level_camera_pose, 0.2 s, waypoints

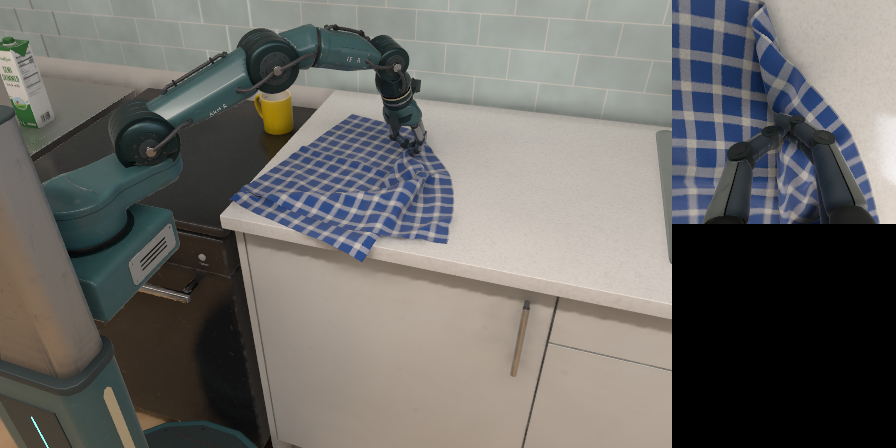R 133 604 1111, 25 94 22, 88 -12 -46, 0, tips 0 -2 121, 10 -3 121, -10 4 123. Camera 699, -2 58 81, 100 4 0
R533651528525594522588488454000t500500500i500500500m500500500

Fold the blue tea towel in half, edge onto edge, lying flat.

R534649527525594522588488454000t500526481i500484490m500477486
